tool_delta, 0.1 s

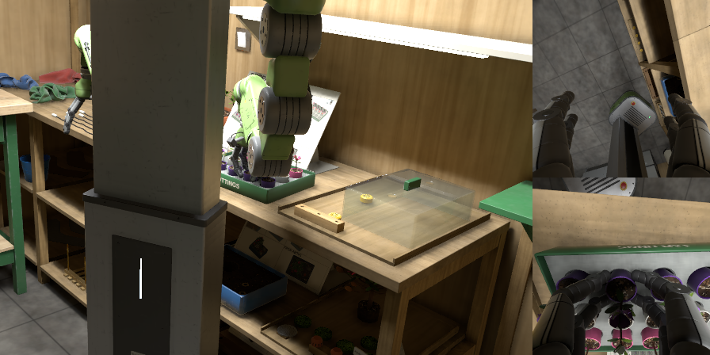R -1 583 1675, 7 99 8, -77 0 64, 27, tips 19 -22 146, 18 22 145, -18 20 145, -18 -20 146. L -480 492 1730, 0 100 0, 93 0 35, 126, tips 18 74 147, 18 -74 147, -18 -74 147, -18 74 147. Base. Camera 1473, 3 33 94, 100 -8 0

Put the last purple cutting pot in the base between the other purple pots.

R500499501500500500505t500497500i500503500m500502500r500498500 L500500500500500500500 B500500500
